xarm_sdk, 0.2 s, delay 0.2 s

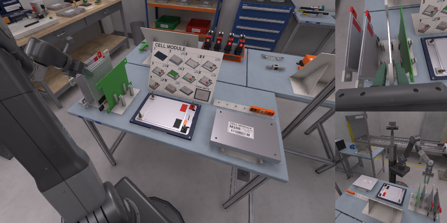R 583 -302 241, 21 -59 -78, -94 -34 0, 21. Base. Head -50 48. Camera -118 -61 667, 43 -51 -74, -77 -64 0
arm.set_servo_cartesian([582.9, -301.7, 241.2, 179.7, -38.5, -69.8])
arm.set_gripper_position(160)
base.move(0.0, 0.0, 0.0)
head.move(-49.9, 47.7)

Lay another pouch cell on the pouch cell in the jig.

arm.set_servo_cartesian([584.6, -304.7, 205.1, 179.7, -53.8, -69.2])
head.move(-49.8, 47.7)
